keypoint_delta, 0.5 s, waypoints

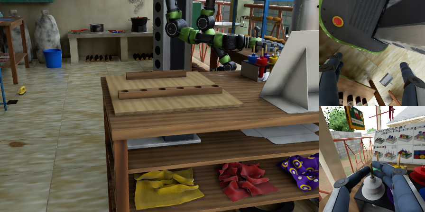R 560 246 1556, 62 3 -79, -79 3 -62, 3, tips 0 -12 145, 12 9 147, -12 9 146. L 350 655 2241, -34 91 23, -76 -41 51, 126, tips 0 75 145, 12 -74 147, -12 -74 146. Base. Camera 1179, 0 33 94, 100 -1 0

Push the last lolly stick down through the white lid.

R500501500504500503497500498t500498500i500502500m500502500 L500500500t500500500i500500500m500500500 B500500500
